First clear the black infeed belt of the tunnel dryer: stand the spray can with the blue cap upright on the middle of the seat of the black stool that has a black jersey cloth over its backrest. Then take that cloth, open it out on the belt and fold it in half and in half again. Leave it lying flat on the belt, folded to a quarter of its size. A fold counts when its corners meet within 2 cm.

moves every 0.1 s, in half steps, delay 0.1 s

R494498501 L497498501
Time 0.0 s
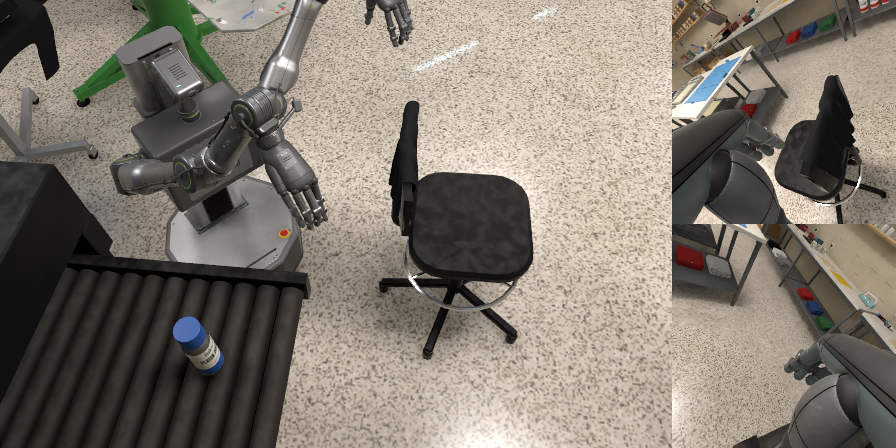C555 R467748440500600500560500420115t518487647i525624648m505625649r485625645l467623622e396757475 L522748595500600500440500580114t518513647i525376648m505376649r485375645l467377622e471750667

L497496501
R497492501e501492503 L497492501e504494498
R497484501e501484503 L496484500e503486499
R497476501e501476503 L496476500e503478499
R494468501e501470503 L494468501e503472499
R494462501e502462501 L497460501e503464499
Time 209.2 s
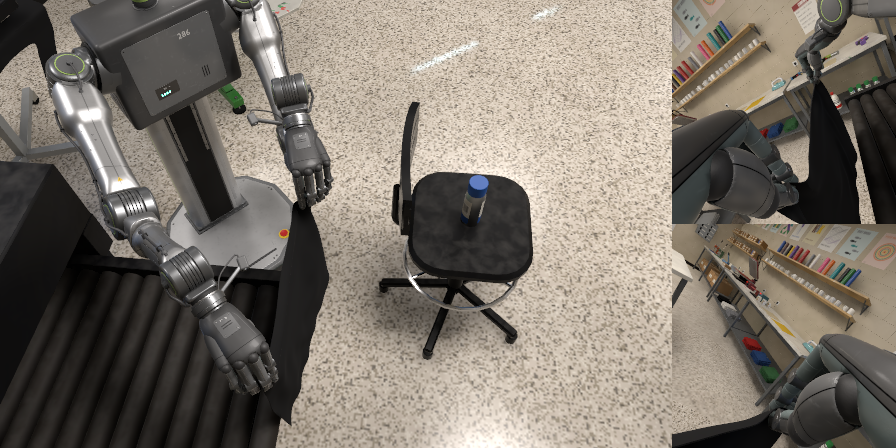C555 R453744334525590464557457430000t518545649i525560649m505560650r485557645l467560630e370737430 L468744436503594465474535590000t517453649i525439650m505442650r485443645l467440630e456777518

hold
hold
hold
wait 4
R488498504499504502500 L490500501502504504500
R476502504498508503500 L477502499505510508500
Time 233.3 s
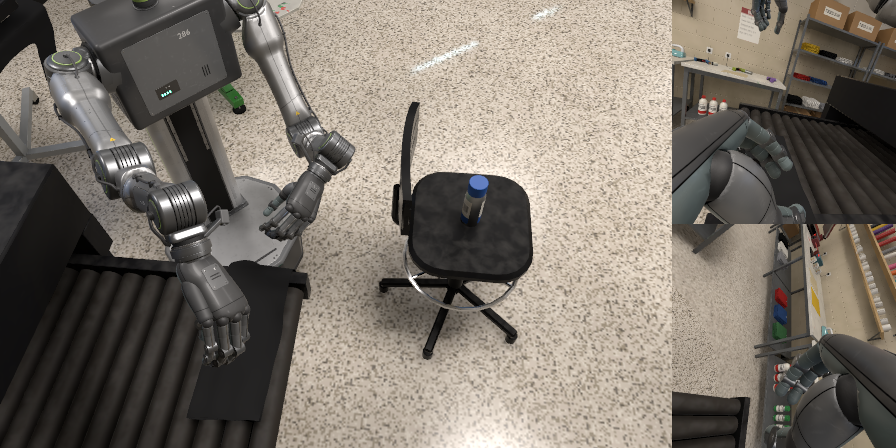C555 R435714341469586460578499437036t517529648i525583649m504583649r485584645l468586630e379704433 L440772444421559485498523597042t518474648i525415649m505415649r485414645l468411630e460798540

R481396530499504497500 L478470512461512498500t500501500i500499500
R478398534499504497500 L481470511461510498500
R477398535499506497500 L482468512462508500500t500501500i500499500m500499500
R476400537499506497500 L482466512461506498500
R475400539499506497500 L484466514461504498500t500501500r500499500l500499500
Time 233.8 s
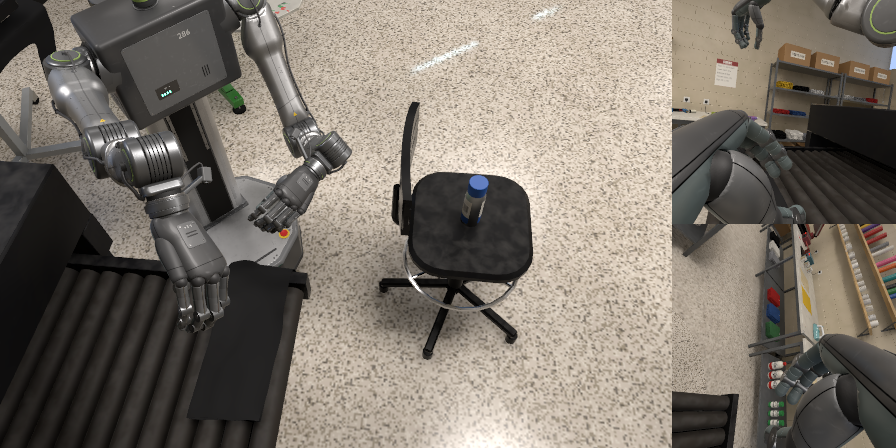C555 R431691346469586460576497435036t517529648i525583649m504583649r485584645l468586630e378691435 L436765445420555474507550586044t518475648i525413649m505413649r485413645l468411630e457801542

R474402540499504497500 L486466515461504498500
R471404541500504496500 L489468514462502500500i500499500m500499500
R469406544500504496500 L489466514462500500500
R471406545500504496500 L490466515462498500500t500501501r500499500l500499500
R469408549500504496500 L492464516465498499500
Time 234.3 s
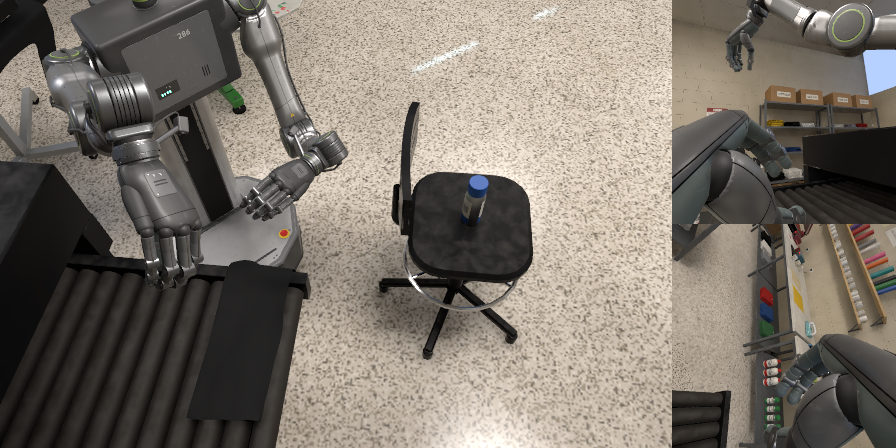C555 R425670354470587461573495432036t517529648i525583649m504583649r485584645l468586630e376677438 L433758447421546460509573568046t518476648i525412649m505412649r485412645l468410630e454804545

R468408550500504496500 L496464517465496499500t500501500
R465410551500504496500 L496464517464496501500
R465412551500504496500 L499464516464494501500
R464414553500504496500 L501466517464492501500i500499500m500499500r500499499l500499500
R463416554500504496500 L503464518466490502500t500501500
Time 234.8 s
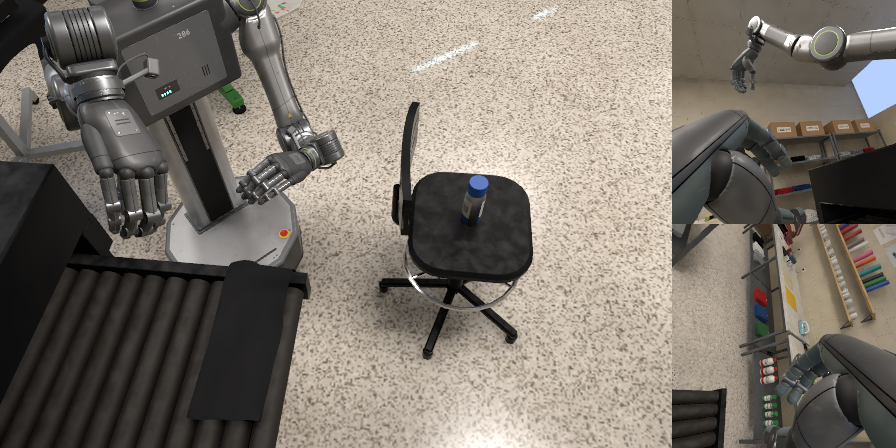C555 R419653363472588462571493430036t517529648i525583649m504583649r485584645l468586630e373665443 L433750449422535448508587548047t517477648i525412649m505412649r485411645l468409630e451807547

R460416558500504496500 L504464519466490502500
R460420558502504494500 L505466518468490501500
R468434550 L505472515473490502500
R475450539502502497500 L504478512480492501500
R484472525 L502486508
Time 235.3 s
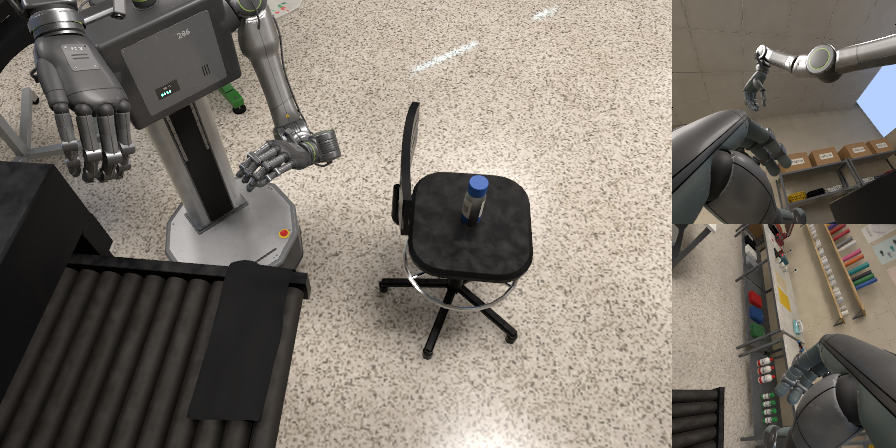C555 R412635374475590463569490428036t517529648i525583649m504583649r485584645l468586630e369653448 L434742452427521435504597526049t517478648i525411649m505411649r485410644l468408630e448809550

L501494506494498501500
hold
hold
L499498502
hold
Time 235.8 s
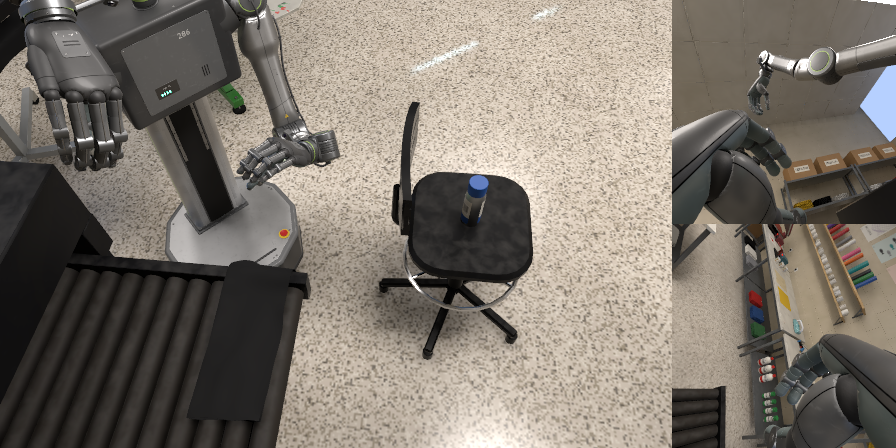C555 R410632377475590464569490428036t517529648i525583649m504583649r485584645l468586630e368650450 L435741453428516432503598521049t517478648i525411649m505411649r485410644l468408630e447810551

R498498506
hold
L498498503
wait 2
R498500506 L499500502
R498506506e502506501 L499506502e503504499
R497516505e502516501 L499514502e503514499
R498528503e502526504 L501524503e504526498
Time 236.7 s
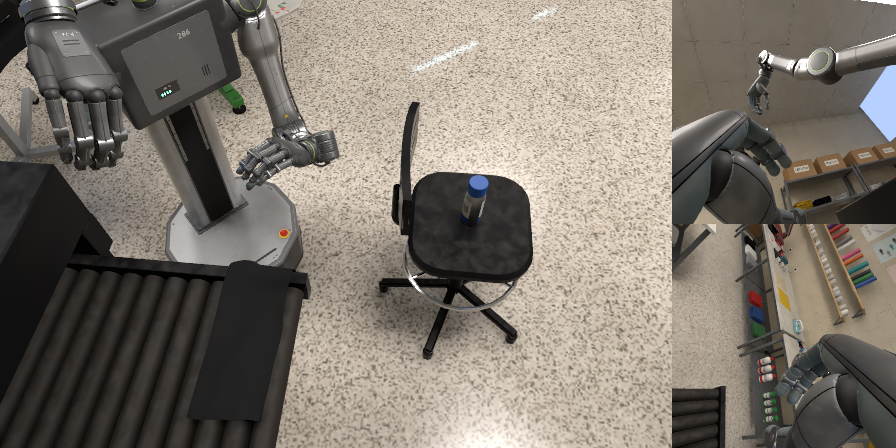C555 R410632377475590464569490428036t517529648i525583649m504583649r485584645l468586630e369651450 L434741453428517432503598521049t517478648i525411649m505411649r485410644l468408630e446810550

R498538503e501534506 L501534503e506536499
R500546504e502544504 L501544503e504544498
R498554506e503558495 L498554503e502550501
R498562506e506572487 L498562503e498554503
R497560505e504564493 L499558502e499552502
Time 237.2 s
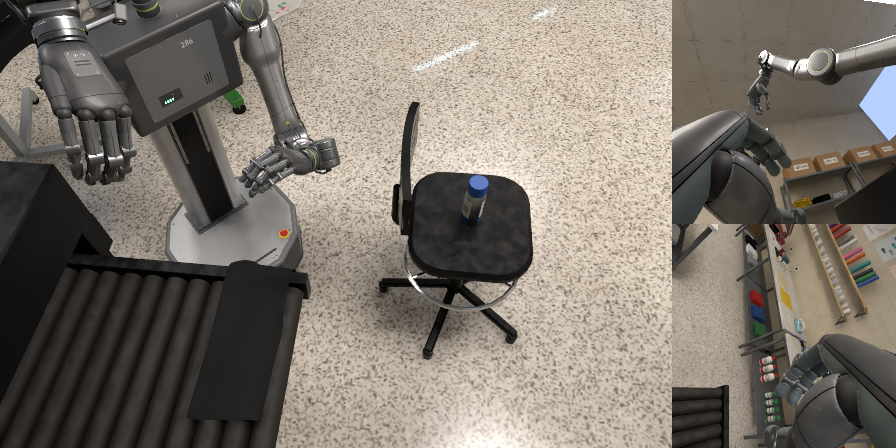C555 R410641377475590464569490428036t517529648i525583649m504583649r485584645l468586630e369660449 L434750453428517432503598521049t517478648i525411649m505411649r485410644l468408630e446818551

R498556503e503556499 L499554502e502552501
R498552503e502548504 L501550503e504550498
R498550506e502548504 L500550504e503550499
R498550506e502550501 L500550504e504550500
R500548504e502548504 L499548502e504548498
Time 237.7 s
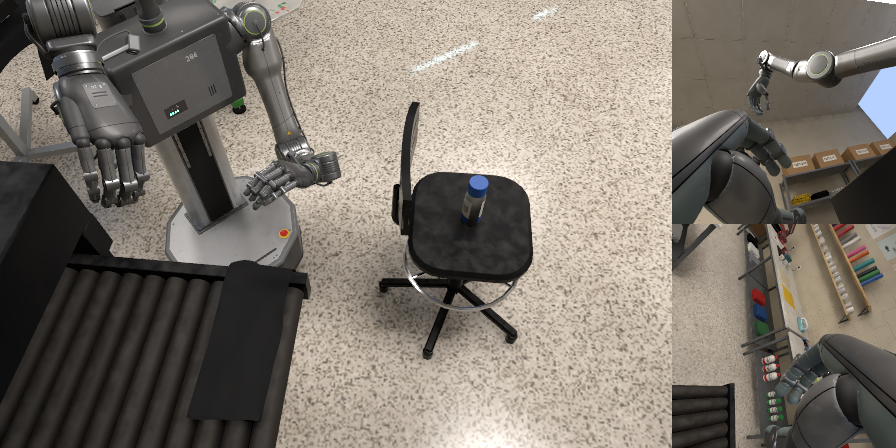C555 R410653377475590464569490428036t517529648i525583649m504583649r485584645l468586630e369673448 L434762453428516432503598521049t517478648i525411649m505411649r485410644l468408630e446830551

R498548503e501544506 L499546502e504548498
R498548503e502548504 L499548502e504550498
R497548505e502548504 L500548504e504550498
R498550506e502552501 L500550504e503550499
R500550504e502550504 L501548503e504550498
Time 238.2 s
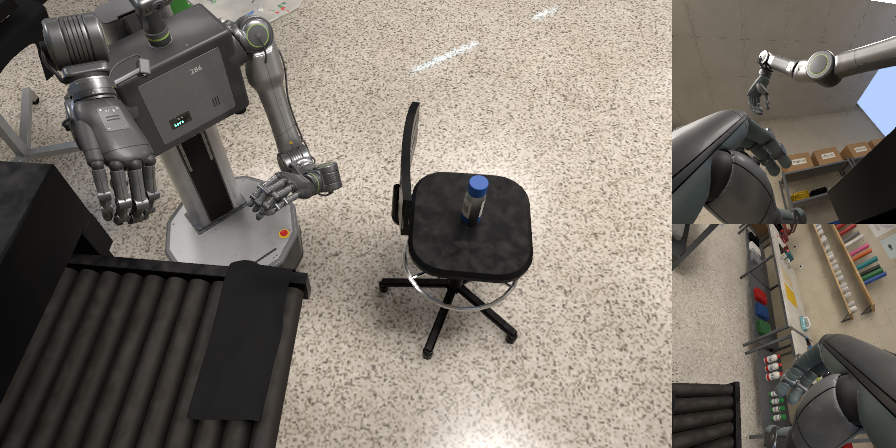C555 R410664377475590464569490428036t517529648i525583649m504583649r485584645l468586630e369684448 L434774453428516432503598521049t517478648i525411649m505411649r485410644l468408630e446841551

R500548504e501546506 L499548502e504548498
R500550504e502548504 L499548502e504548498
R500548504e502548504 L499548502e504548498
R498550503e502552501 L501550503e503550499
R498548503e502546504 L501546503e504548498
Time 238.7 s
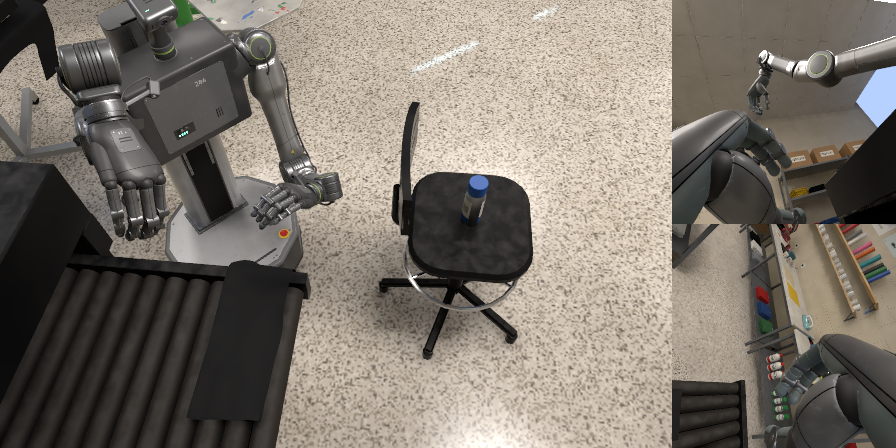C555 R410676377475590464569490428036t517529648i525583649m504583649r485584645l468586630e369696448 L434785453428517432503598521049t517478648i525411649m505411649r485410644l468408630e446852551

R498548503e502548504 L501548503e503550499
R500548504e502548504 L499546502e504548498
R498548506e502548504 L499548502e503548499
R500550504e503550502 L499548502e503550499
R498550503e501548503 L498548503e503550499
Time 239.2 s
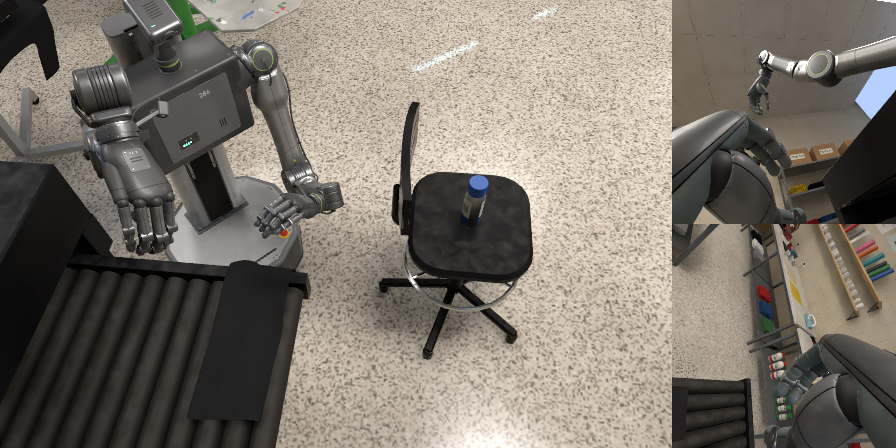C555 R410687377475590464569490428036t517529648i525583649m504583649r485584645l468586630e369707448 L434796453428516432503598521049t517478648i525411649m505411649r485410644l468408630e446863551

R498550503e501550503 L498550503e503550499
R498550503e501550503 L501550503e503550499
R500548504e502546504 L501548503e504550498
R500544504e502540508 L501544503e507548497
R500538504e499530516 L499536502e506546494
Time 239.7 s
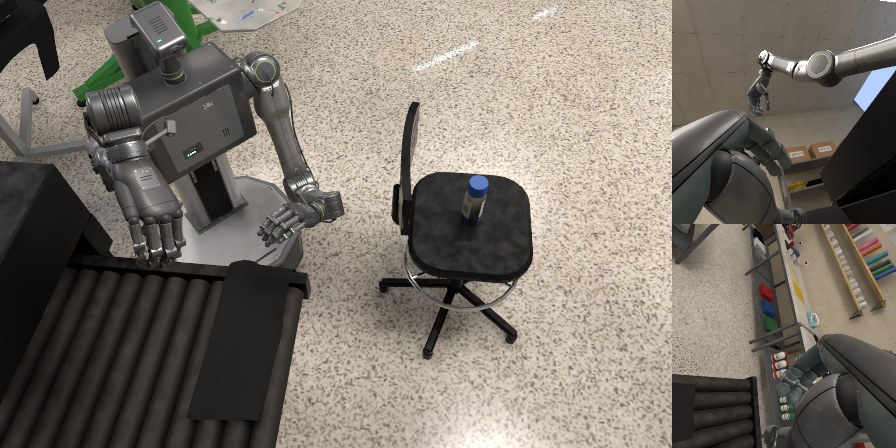C555 R410698377475590464569490428036t517529648i525583649m504583649r485584645l468586630e369718448 L434807453428516432503598521049t517478648i525411649m505411649r485410644l468408630e446875551

R497528505e499520516 L499528502e506538494
R497518505e500514512 L499518502e505524496
hold
hold
hold
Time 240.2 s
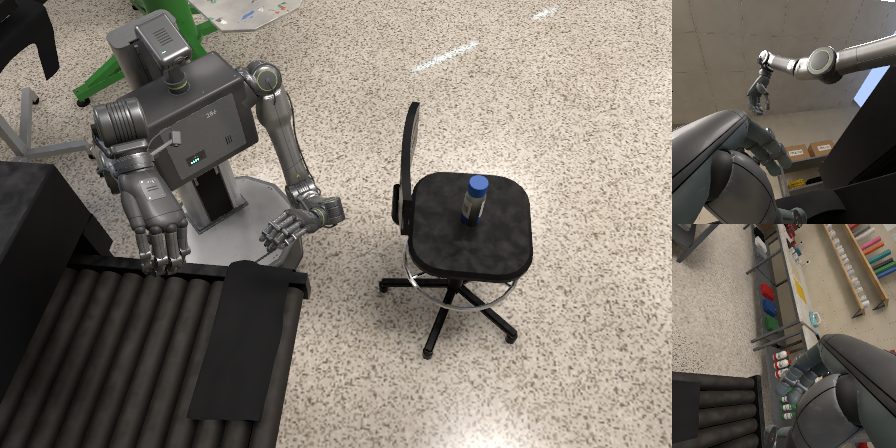C555 R410704377475590464569490428036t517529648i525583649m504583649r485584645l468586630e368722450 L434813453428516432503598521049t517478648i525411649m505411649r485410644l468408630e447882550

L498504496499502502500t501502500i500498500m500498500r500498500l499498500
L497508491496504502500t501501500i500499500m500499500r500499500
L494516480492504502500t500504500i500496500m500496500r500496500l500496500
L493520474490502501500t500501500i500499500m500499500r500499500l500499500
R500500504 L491518466490500501500t500504500i500496500m500496500r500496500l500497500
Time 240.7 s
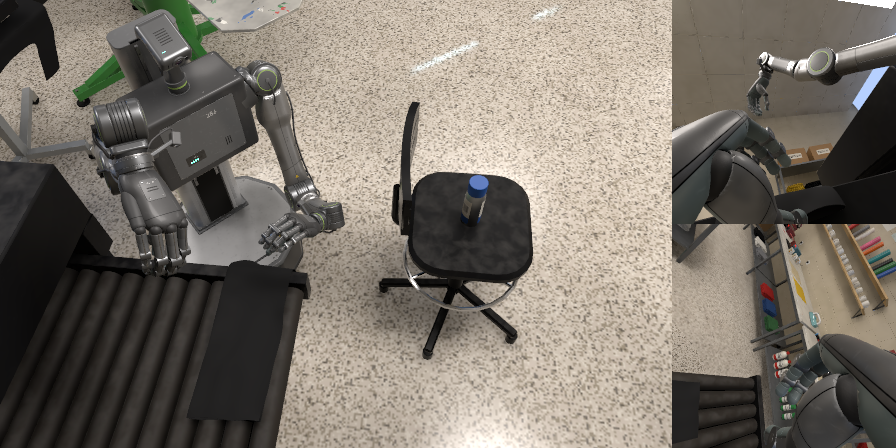C555 R410704377475590464569490428036t517529648i525583649m504583649r485584645l468586630e368723450 L434815450427514433502598518054t518480648i525408649m505408650r485407644l467405630e446881549

L490512460490500501500t500501500i500499500m500499500r500499500l500499500
L489504455490500501500t500504500i500496500m500496500r500496500l500496500
L490500453492500502500t500505500i500495500m500496500r500495500l500495500
L490498456494500501500i500496500
L493498462494500501500
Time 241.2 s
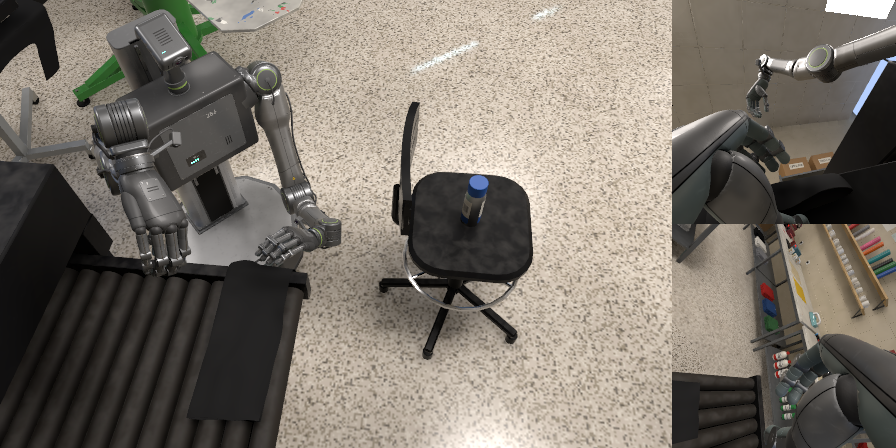C555 R410704377475590464569490428036t517529648i525583649m504583649r485584645l468586630e369723450 L432817441426508433501599510064t518485648i525403649m505403650r485402644l467399630e443879544

L496498473
L498496484
L499492494
L498488499t500499500i500501500m500501500r500502500l500502500
L499486502
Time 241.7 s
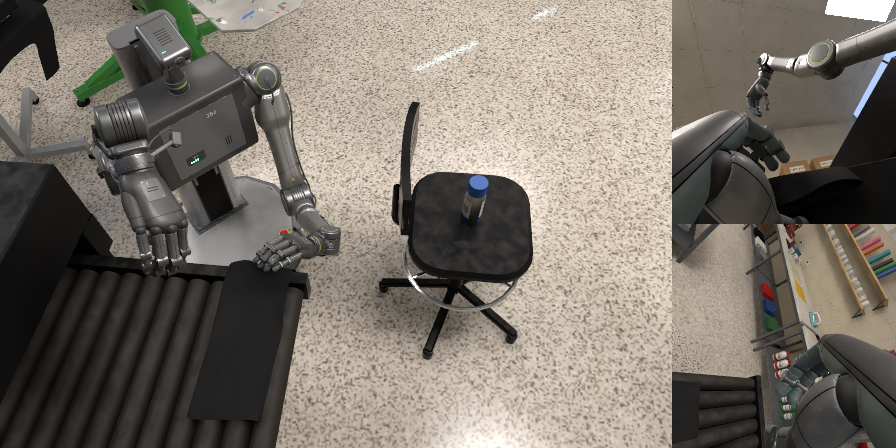C555 R410704377475590464569490428036t517529648i525583649m504583649r485584645l468586630e369723450 L431816436426506433501600509067t518487648i525402649m505402650r485401644l467399630e443876539

L500486504t500497500i500502500m500502500l500500499
L500486507i500501500r500504500l500502500
L502486511t500493500i500503500m500502500r500506500l500506500
L503484514t501489499i500506499m500504499r500506500l500507500
L502484516t500499500i500503500r500501500l500501500
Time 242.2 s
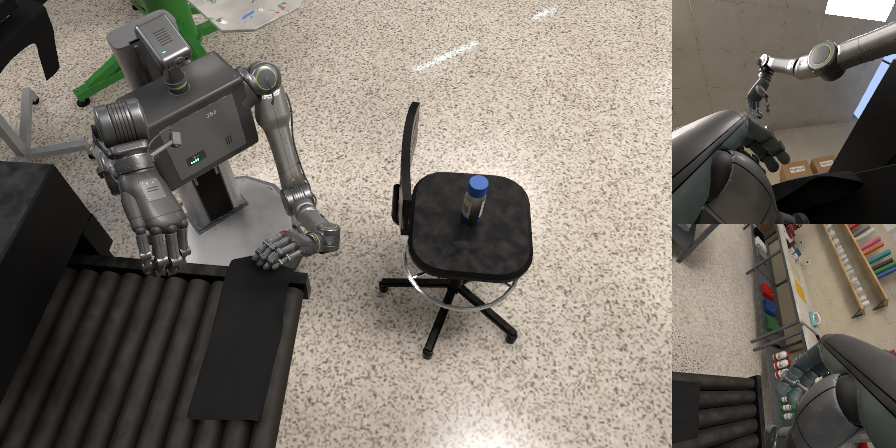C555 R410704377475590464569490428036t517529648i525583649m504583649r485584645l468586630e369723450 L431813436426507433501600509058t518481648i525405649m505405649r485407644l467404630e444875539

L502484516503500499500t500499500i500504500m500504500r500502500l500502500
L500484514t500499500i500501500m500501500r500504500l500504500
L501482513506500499500t499500500r500501500l500501500
L501482510t500497500i500503500m500503500r500503500l500502500
L500482507506500499500t500496500i500505500m500505500r500504500l500504500
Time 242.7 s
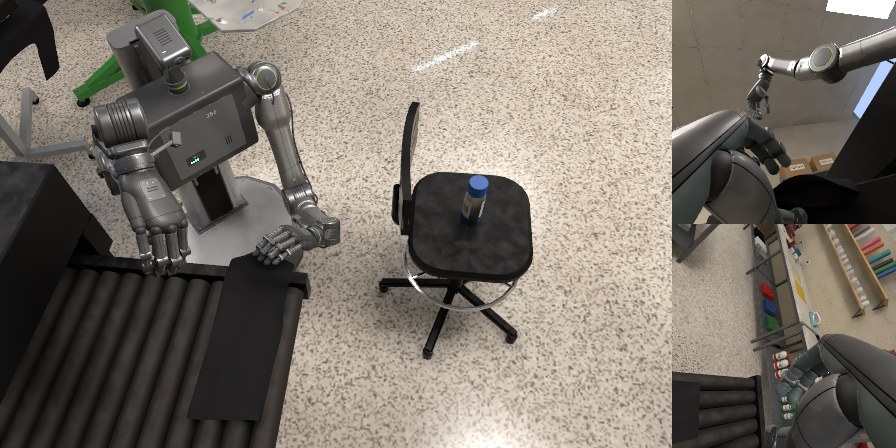C555 R410704377475590464569490428036t517529648i525583649m504583649r485584645l468586630e369723450 L431810439427509433502599511051t518478648i525409649m505409649r485411644l467408630e445876540

L499484502
L499486502503500499500t500496500i500505500m500505500r500504500l500504500
Lt500497500m500504500l500503500
L499496502i500501500m500501500r500504500l500504500
Lt500493499i500503500m500501500r500504500l500505500
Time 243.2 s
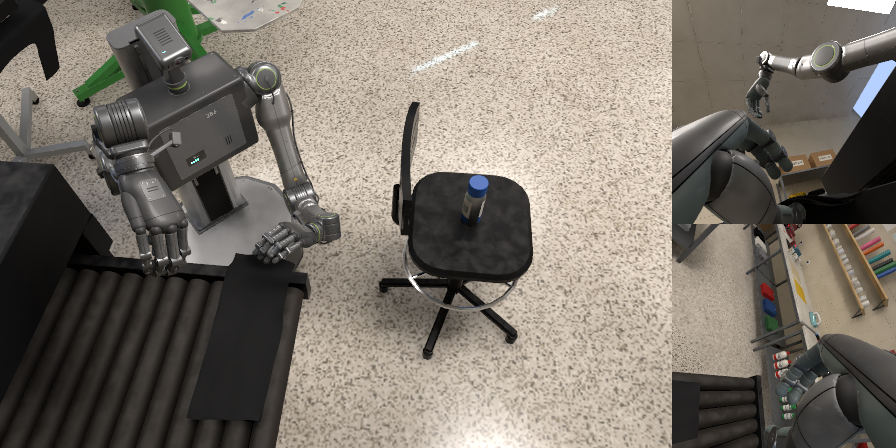C555 R410704377475590464569490428036t517529648i525583649m504583649r485584645l468586630e369723450 L431808439427511433502599514039t518473648i525417649m505416649r485416644l467414630e446875539

Lt500499500i500501500r500499500l500499500
Lt500497500i500502500m500502500r500501500l500501500
Lt499502500i500499500m500501500r500498500l500498500
Lt500502500
Lt500500501i500501500m500501500r500501500l500501500
Lt500499500i500501500m499500500r500504500l500504500
L500498500502500501500t500494499i500503500m500501500r500505500l500505500
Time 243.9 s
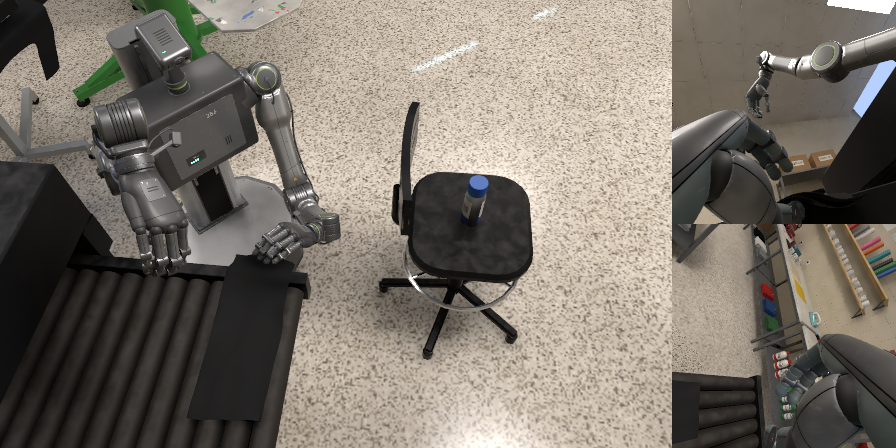C555 R410704377475590464569490428036t517529648i525583649m504583649r485584645l468586630e369723450 L431808439427511433502599514035t518471648i525418649m505418649r485418644l467415630e446875539

L500500500t500498500m500502500r500501500l500502500
L500502500t500497500i500504500m500504500r500503500l500503500
L500502500t500498500i500504500m500504500r500504500l500504500
L499502502t500496500i500505500m500504500l500505500
L499500502i500505500m500505500r500504500l500505500
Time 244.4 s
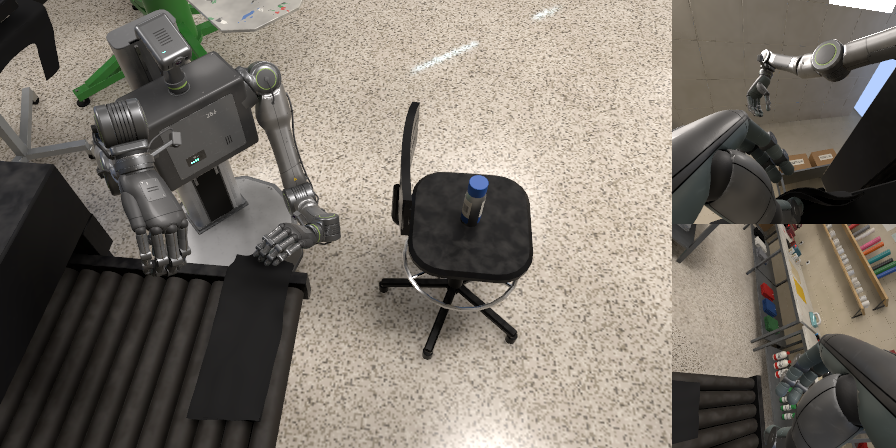C555 R410704377475590464569490428036t517529648i525583649m504583649r485584645l468586630e369723450 L431808439427511433502599514027t518467648i525422649m505421649r485423644l467421630e446875539

L499500502t500497500i500505500r500503500
Lt500497500i500505500m500505500r500504500l500503500
L499500502t500496500i500505500m500505500r500504500l500503500
L499500502m500505500
Lt500496500
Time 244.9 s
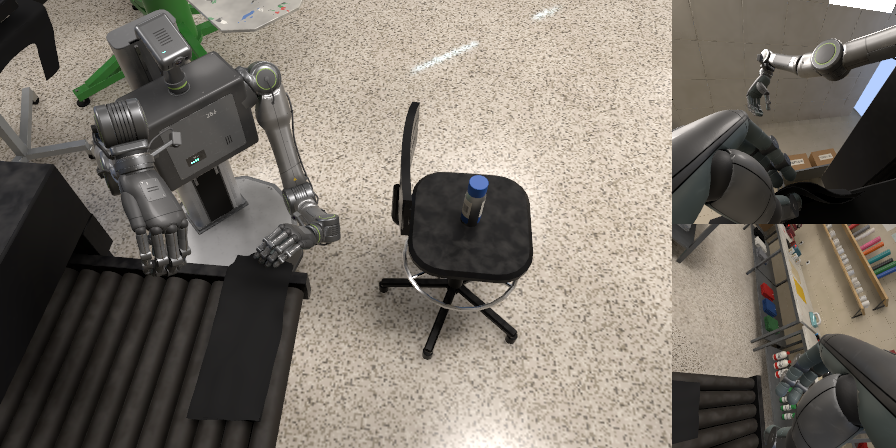C555 R410704377475590464569490428036t517529648i525583649m504583649r485584645l468586630e369723450 L431809438427511433502599514013t518461648i525431649m505429649r485430644l468428630e445875539

Lt500499500m501500500r500502500l500502500
Lt500495499i500504499m500501500r500505500l500505500
Lt500490497i499507498m500503499r500506500l500506500
Lt501487496i499507498m500504499
Lt501489496i499506498m500504499r500503500l500503500
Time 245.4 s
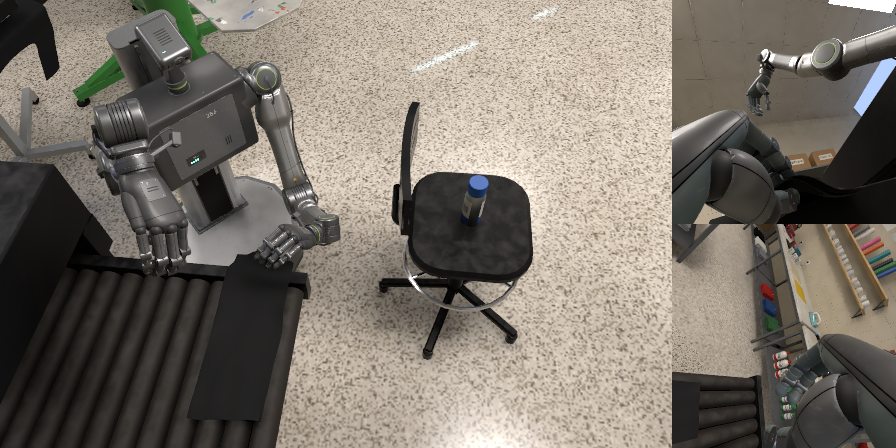C555 R410704377475590464569490428036t517529648i525583649m504583649r485584645l468586630e369723450 L431809438427511433502599514005t518456647i525435649m505432649r485434644l467432630e445875539

Lt501488496i500507498m500503499
Lt501488496i500508497m500503499
Li500509497r500501500l500501500
Lt501487496
Lm500504499r500501500
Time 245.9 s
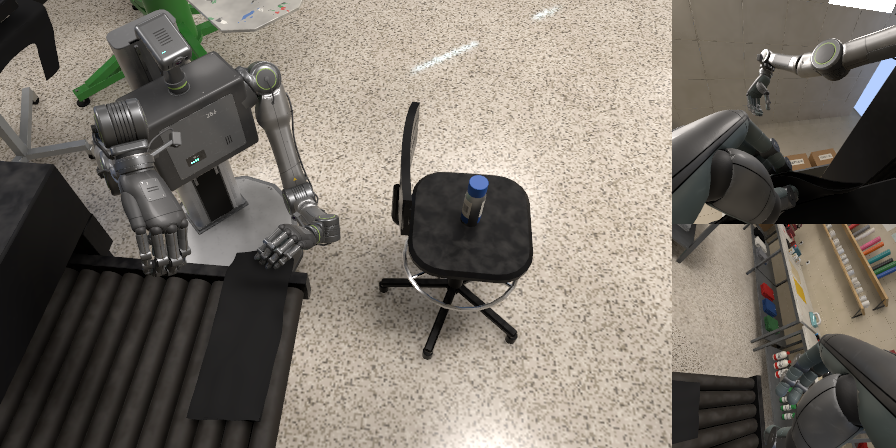C555 R410704377475590464569490428036t517529648i525583649m504583649r485584645l468586630e369723450 L431809438427511433502599514000t518453646i525436649m505435648r485439644l467437630e445875539

Ll500501500
Lt501487495i499510496r500502500
Lm501505498l500501500
Ll500501500
Li499510497
Lt501486495
hold
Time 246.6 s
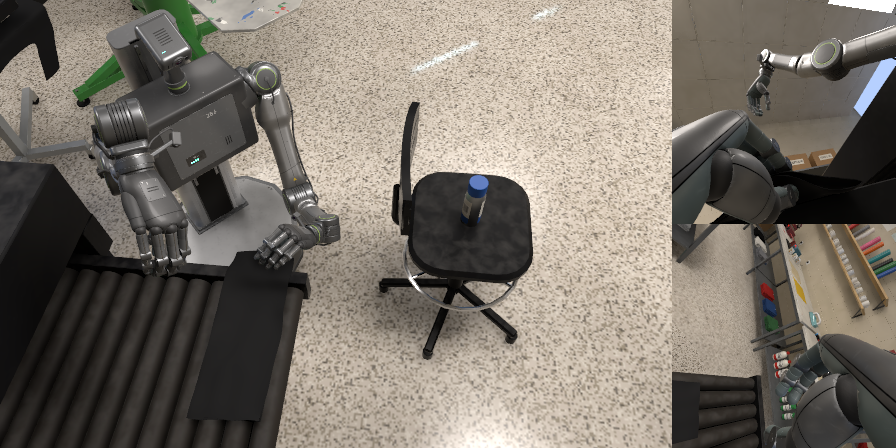C555 R410704377475590464569490428036t517529648i525583649m504583649r485584645l468586630e369723450 L431809438427511433502599514000t519452647i525436649m505435649r485441645l467438630e445875539

L501498503i499510496
hold
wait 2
L501488503506500499500
L500476504514500497500
L500458504527500496500
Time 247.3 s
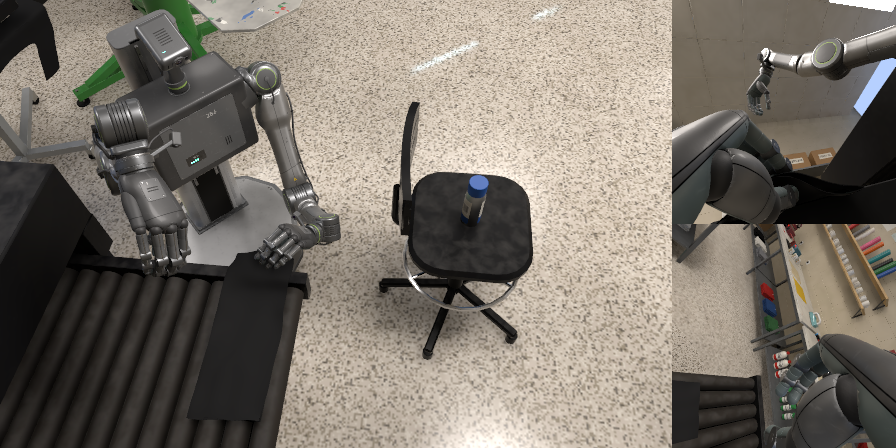C555 R410704377475590464569490428036t517529648i525583649m504583649r485584645l468586630e369723450 L431808438427512433502599516000t519453647i525436649m505436649r485441644l468439630e446875539

L500444507537498495500
L502430508542498494500
L502424508545498493500
L502418508545498493500
L501418510545498493500l500501500
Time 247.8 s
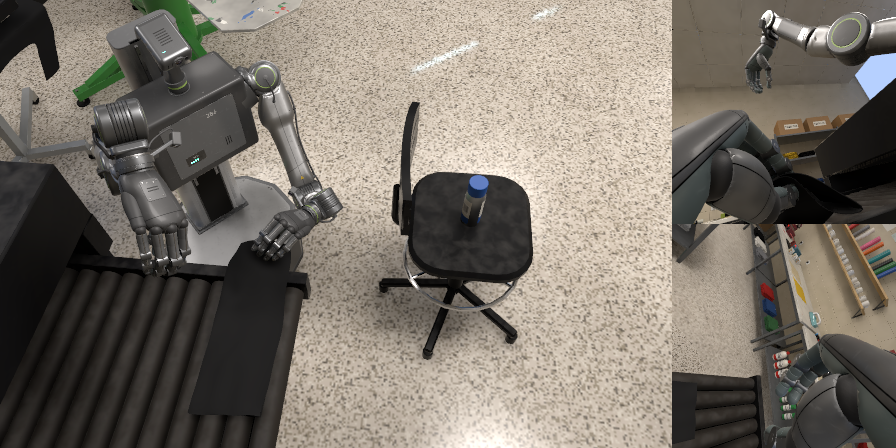C555 R410704377475590464569490428036t517529648i525583649m504583649r485584645l468586630e369723450 L431797440428534440507590544000t519453647i525436649m505437649r485441644l468439630e455867534

L502418511545498493500
L500418512544500495500
L500420512544500495500
L500422512541500495500
L502426511539500494500
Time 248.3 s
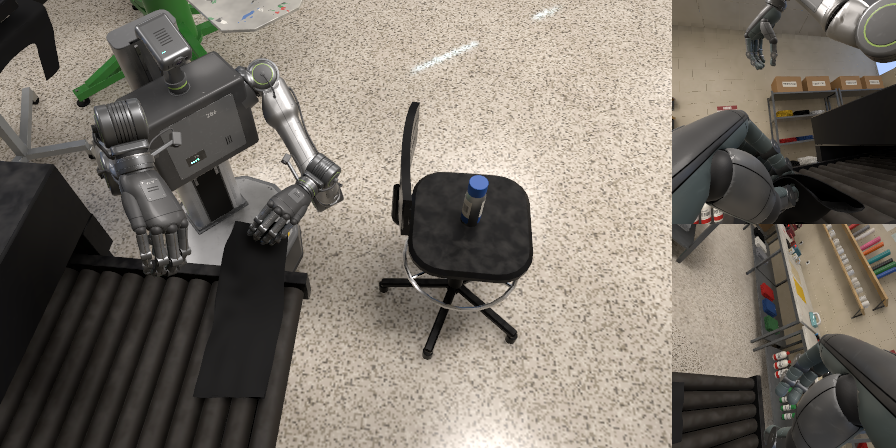C555 R410704377475590464569490428036t517529648i525583649m504583649r485584645l468586630e369723450 L432780442430556455510570571000t518453647i525436649m505437649r485441644l468440630e470847523

L502432511538500493500
L501440510535500494500
L501450510532498494500
L500462507524498496500
L501474506516500498500
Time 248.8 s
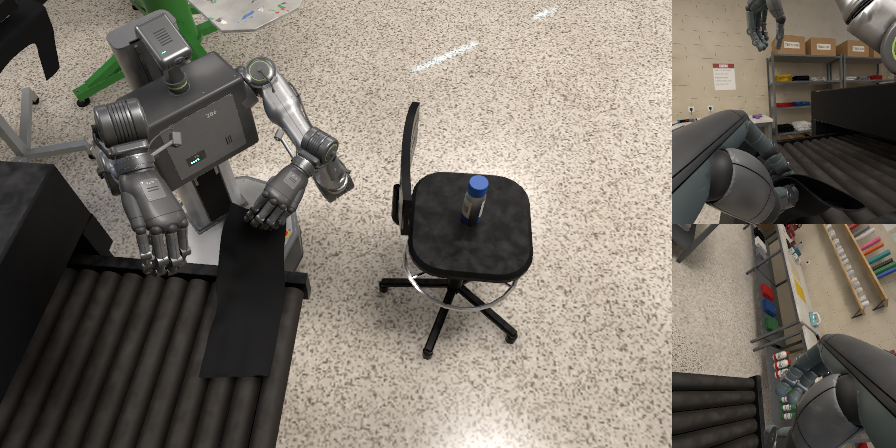C555 R410704377475590464569490428036t517529648i525583649m504583649r485584645l468586630e369723450 L432769444432567471512549586000t518453647i525436649m505437649r485441644l468440630e479823515

L501484503508500498500
hold
L498496503
hold
hold
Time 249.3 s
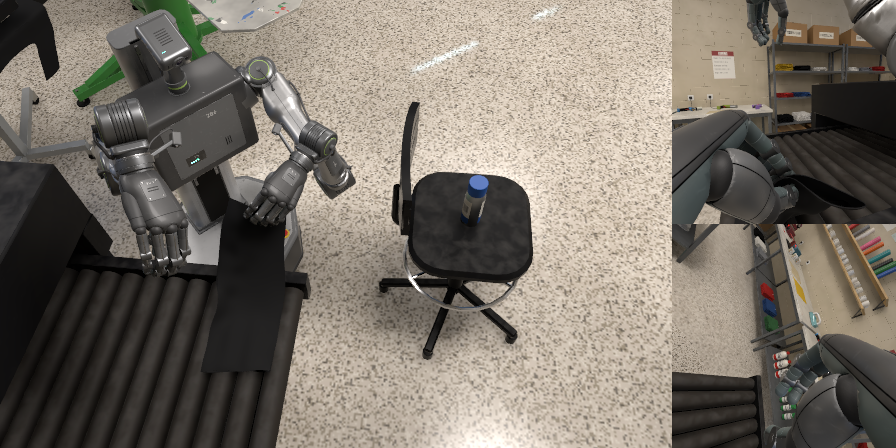C555 R410704377475590464569490428036t517529648i525583649m504583649r485584645l468586630e369723450 L432766445433570476512542590000t518453647i525436649m505437649r485441644l468440630e480817514

hold
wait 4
L500496507506500499500
L501492510511500498500
L499488509521500497500
L498488503528500497500
